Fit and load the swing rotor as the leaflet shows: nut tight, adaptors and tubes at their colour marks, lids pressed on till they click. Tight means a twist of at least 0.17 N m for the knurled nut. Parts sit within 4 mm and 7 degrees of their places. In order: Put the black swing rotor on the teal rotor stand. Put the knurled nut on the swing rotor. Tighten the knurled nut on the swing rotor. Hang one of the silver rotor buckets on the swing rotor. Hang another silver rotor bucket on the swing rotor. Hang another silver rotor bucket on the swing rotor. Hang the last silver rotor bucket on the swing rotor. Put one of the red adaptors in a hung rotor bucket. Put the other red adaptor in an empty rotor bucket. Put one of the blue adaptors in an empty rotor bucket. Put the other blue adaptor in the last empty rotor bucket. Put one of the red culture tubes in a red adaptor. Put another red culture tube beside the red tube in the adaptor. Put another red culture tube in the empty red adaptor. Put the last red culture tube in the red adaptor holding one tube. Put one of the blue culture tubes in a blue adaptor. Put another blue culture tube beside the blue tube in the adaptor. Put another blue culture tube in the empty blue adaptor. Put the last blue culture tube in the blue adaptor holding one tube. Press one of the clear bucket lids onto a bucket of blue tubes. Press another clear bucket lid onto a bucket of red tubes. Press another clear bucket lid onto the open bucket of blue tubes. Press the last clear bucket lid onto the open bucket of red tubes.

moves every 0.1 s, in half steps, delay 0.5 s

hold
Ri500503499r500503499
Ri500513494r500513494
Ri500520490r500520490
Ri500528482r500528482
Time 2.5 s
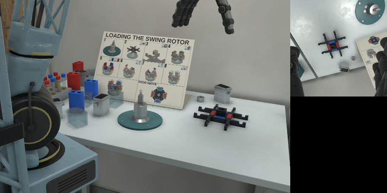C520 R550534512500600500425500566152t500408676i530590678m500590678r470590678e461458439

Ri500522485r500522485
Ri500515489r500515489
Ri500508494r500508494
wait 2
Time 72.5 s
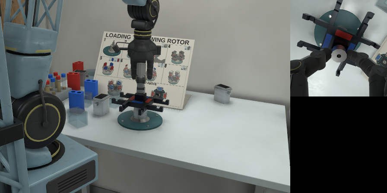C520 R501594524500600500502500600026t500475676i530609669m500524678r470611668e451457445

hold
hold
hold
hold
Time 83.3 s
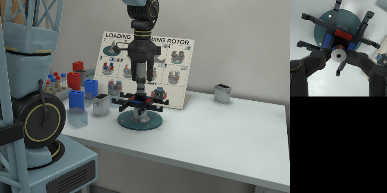C520 R501594524500600500502500600027t500474676i530604672m500524678r470605672e451457445

hold
Rr500497501
Rr500496502
Rr500495502
Rr500495502
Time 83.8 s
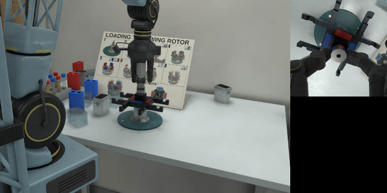C520 R501594524500600500502500600027t500474676i530598675m500524678r470602673e451457445

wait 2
R500500500500516500500
R500500500500544500500
R500500500500566500500
R500500500500572500500
R500500500500572500500
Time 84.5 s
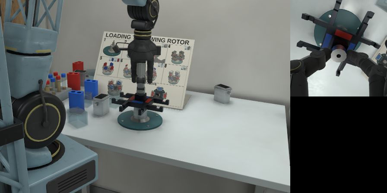C520 R501594524500600500502500600027t500474676i530598675m500524678r470596676e451457445

R501500499500572500500
R501500499500572500500
R500500500500572500500
R500498500500572500500
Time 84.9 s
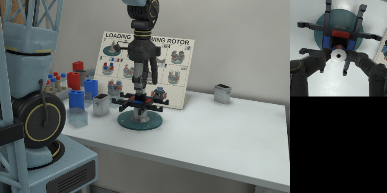C520 R501594524500600500537500593027t500474676i530598675m500524678r470596676e451457446

R500500500500572500500
R500500500501572499500
R501500499501572499500
R499500499500572500500
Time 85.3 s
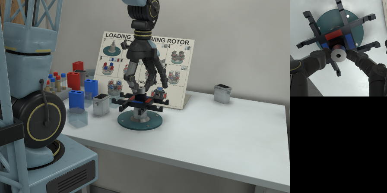C520 R501594524500600499580500560027t500474676i530598675m500524678r470596676e450457446

R500500500500572500500
R500500500500572500500
R500498500500570500500
R501500499500570500500
